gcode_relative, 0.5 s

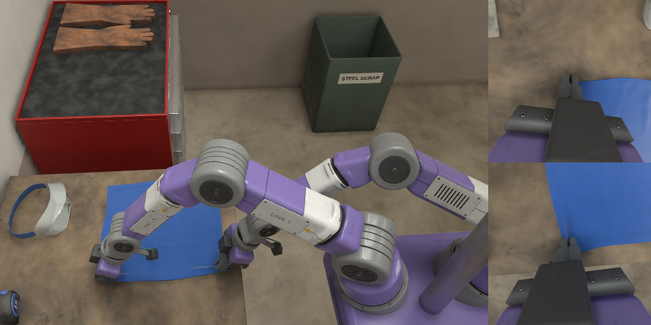R 158 441 919, -1 42 -91, 100 4 1, 3. L 154 739 919, 5 41 -91, 99 -13 0, 4. Camera -391 485 1974, 64 -10 -76, -10 -99 5

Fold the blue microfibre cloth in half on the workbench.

T1 G91 G1 X-1.3 Y0.1 Z29.1 A0.0 B0.0 C0.0 S1.3
T2 G91 G1 X-1.2 Y0.0 Z30.1 A0.0 B0.0 C0.0 S1.4
